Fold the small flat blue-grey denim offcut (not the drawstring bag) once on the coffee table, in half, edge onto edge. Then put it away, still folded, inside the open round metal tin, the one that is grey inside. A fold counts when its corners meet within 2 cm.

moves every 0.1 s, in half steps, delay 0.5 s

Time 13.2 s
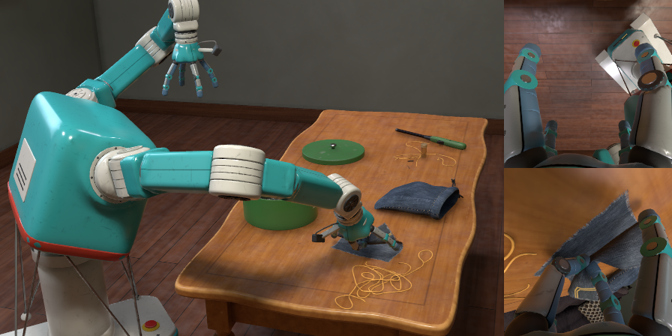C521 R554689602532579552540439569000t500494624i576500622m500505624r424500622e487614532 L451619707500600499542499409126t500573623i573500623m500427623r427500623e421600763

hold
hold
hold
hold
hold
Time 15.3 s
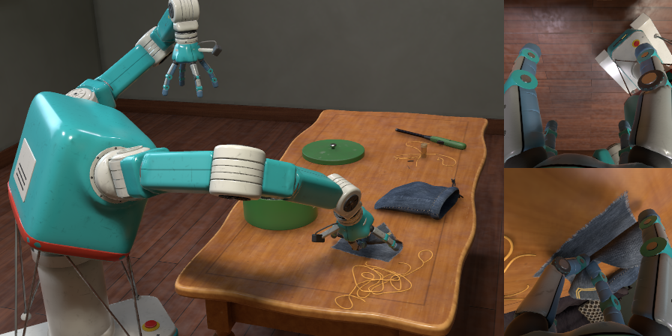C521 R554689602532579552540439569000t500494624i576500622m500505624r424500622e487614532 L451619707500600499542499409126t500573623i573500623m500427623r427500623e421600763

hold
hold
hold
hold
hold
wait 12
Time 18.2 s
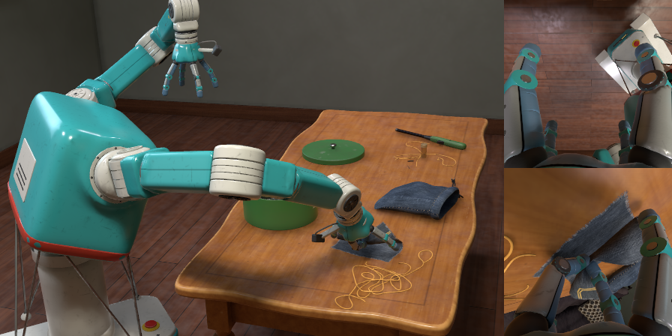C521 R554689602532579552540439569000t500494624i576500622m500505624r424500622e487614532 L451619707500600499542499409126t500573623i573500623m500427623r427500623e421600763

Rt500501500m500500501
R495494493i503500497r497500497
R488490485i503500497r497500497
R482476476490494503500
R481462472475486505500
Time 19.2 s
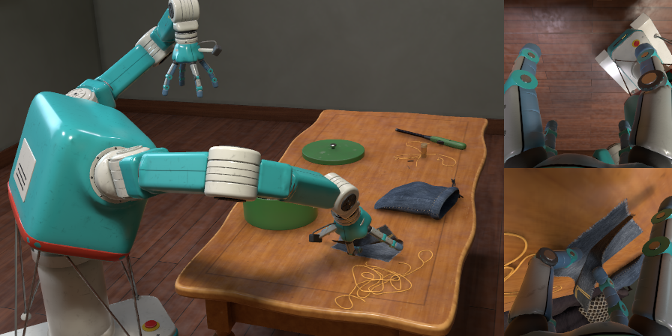C521 R552688600531580551540440569023t500482623i592500612m500518623r408500612e485613530 L451619707500600499542499409126t500573623i573500623m500427623r427500623e421600763

R504488504468426501500
R503490506474424499500
R505492511482422500500
R507496511488424501500
R507498511490430501500
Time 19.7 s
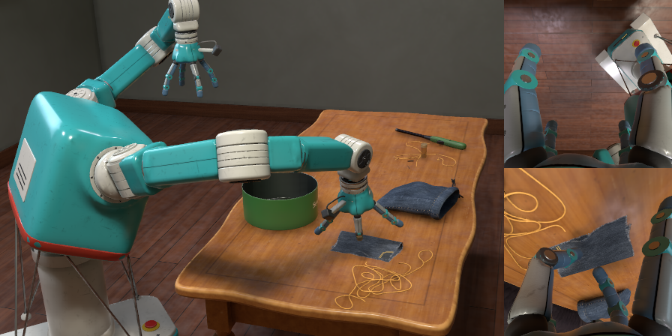C521 R550678596509597522499478598022t500482623i592500613m500518623r408500613e491608539 L451619707500600499542499409126t500573623i573500623m500427623r427500623e421600763

R503496508494448499500
R501496506498468500500
R500496502498484500500
Re499492506
hold
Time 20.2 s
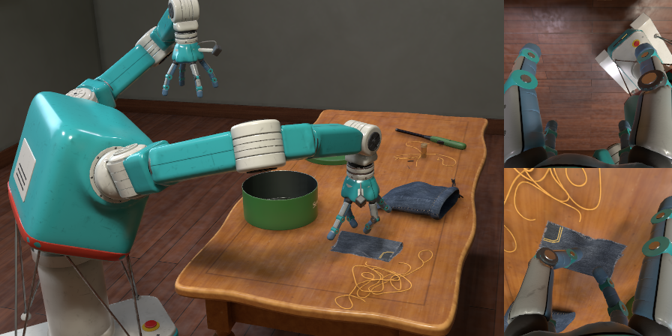C521 R552677597500600503434498575022t500482623i592500613m500518623r408500613e497608549 L451619707500600499542499409126t500573623i573500623m500427623r427500623e421600763

hold
R490500503
R475506507
R459510512
R446516514
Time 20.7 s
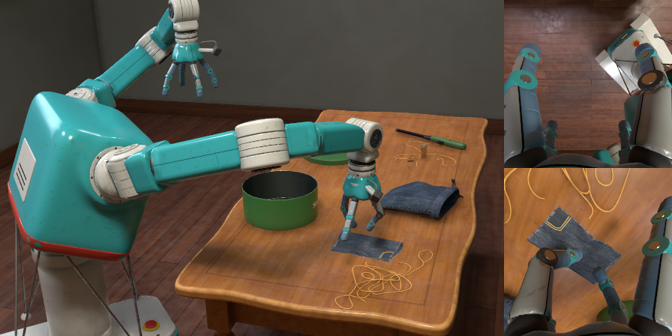C521 R552677599500600500415500553022t500482623i592500613m500518623r408500613e499608552 L451619707500600499542499409126t500573623i573500623m500427623r427500623e421601763

R442520518502498498500
R444526518
R454534513
R469540509
R481532504
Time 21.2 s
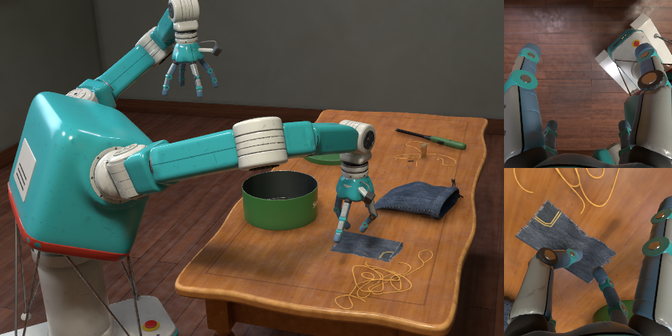C521 R547678600500600500415500553022t500482623i592500613m500518623r408500613e497607550 L451619707500600499542499409126t500573623i573500623m500427623r427500623e421601763

R490518503
R494506501
hold
hold
hold
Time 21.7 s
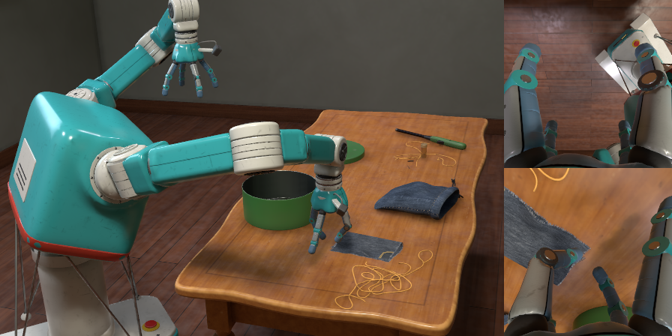C521 R534687604501600500415500553022t500482623i592500613m500518623r408500613e496608547 L451619707500600499542499409126t500573623i573500623m500427623r427500623e421601763

hold
R500500500
R500504500
R500506500
hold
R498500498
hold
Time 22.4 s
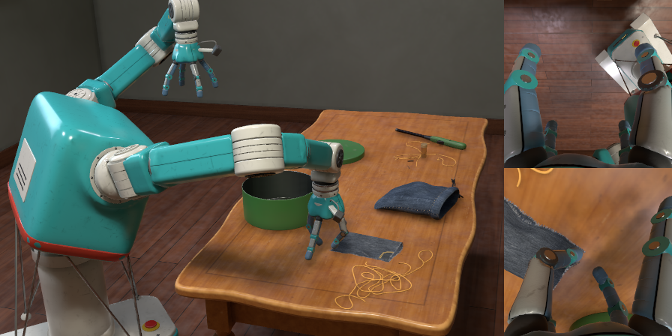C521 R533690605500600501415500552022t500482623i592500613m500518623r408500613e496609547 L451619707500600499542499409126t500573623i573500623m500427623r427500623e421601763

hold
R500500500
R500500502
R500500504
R499498506
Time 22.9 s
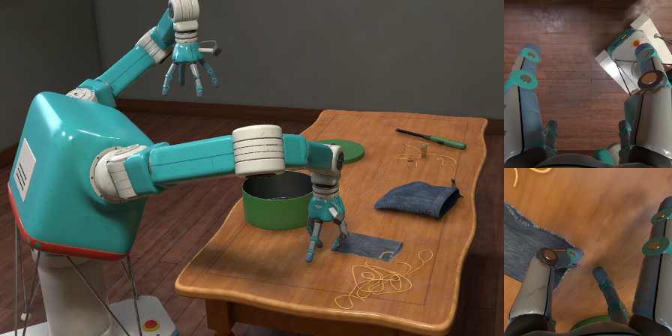C521 R533692605500600501415500552022t500482623i592500613m500518623r408500613e497610547 L451619707500600499542499409126t500573623i573500623m500427623r427500623e421601763

R501498508
R501498508
R501500508
R501500508
R499500508
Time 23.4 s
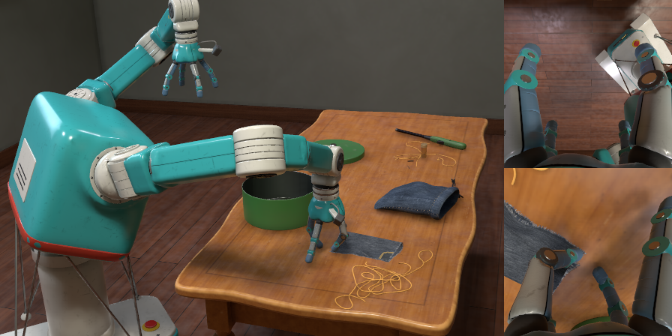C521 R533692605500600501415500552022t500482623i592500613m500518623r408500613e497610548 L451619707500600499542499409126t500573623i573500623m500427623r427500623e421601763

hold
hold
hold
R500490500
R500482500t500500501
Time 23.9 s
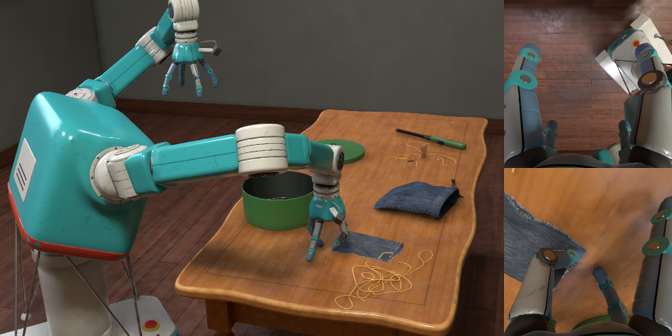C521 R534693607500600501415500552022t500482623i592500613m500518623r408500613e498610550 L451619707500600499542499409126t500573623i573500623m500427623r427500623e421601763

R504470500500502502500
R508464501498502502500
R521470506
R533478512
R539488512t500500499
R539494512
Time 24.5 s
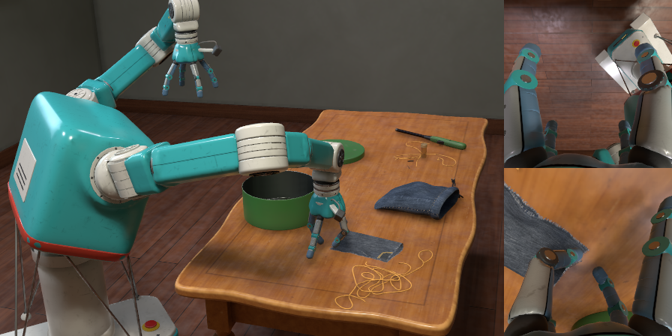C521 R534691608500600501415500553022t500482623i592500613m500517623r408500613e498610550 L451619707500600499542499409126t500573623i573500623m500427623r427500623e421601763

R537496512
R533496510
R523498507
R514498503
R506496503
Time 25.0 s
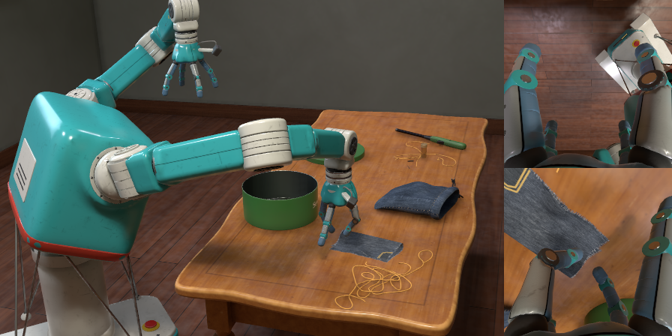C521 R542685610500600500415500553022t500482623i592500613m500517623r408500613e500609554 L451619707500600499542499409126t500573623i573500623m500427623r427500623e421601763

hold
hold
hold
R498500498
R498504498
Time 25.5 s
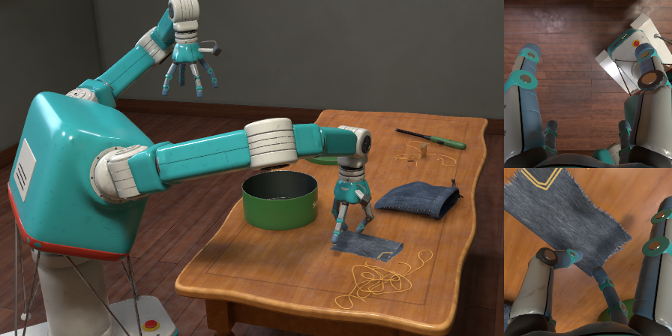C521 R549685613500600500415500553022t500482623i592500613m500517623r408500613e503611560 L451619707500600499542499409126t500573623i573500623m500427623r427500623e421601763

R498508498
R498512500
R500512500
R500512500
R500510502502502498500
R502506504500506498500
R503502506500508500500
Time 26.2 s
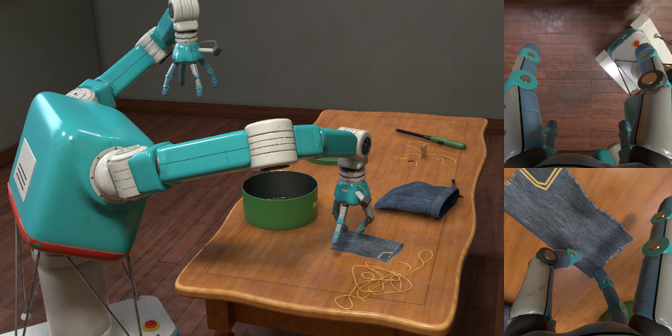C521 R549686613500600500415500553022t500482623i592500613m500517623r408500613e503611560 L451619707500600499542499409126t500573623i573500623m500427623r427500623e421601763

R503498510500510500500
R501498508500510500500
R501496508500508500500
R501498506500506500500
R502498504500504500500
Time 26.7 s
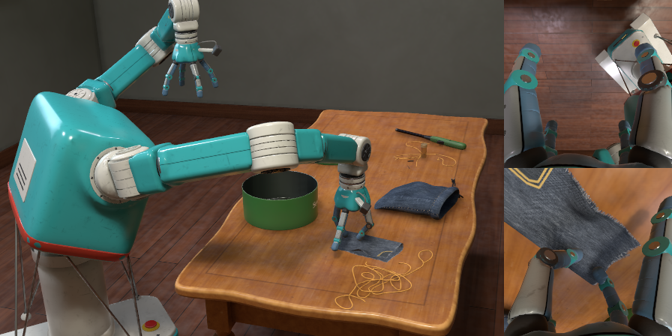C521 R549690613500600500416500555022t500482623i592500613m500517623r408500613e504613561 L451619707500600499542499409126t500573623i573500623m500427623r427500623e421601763

hold
hold
R498486500t500496500m500504500
R498476498e496486502
R501466494
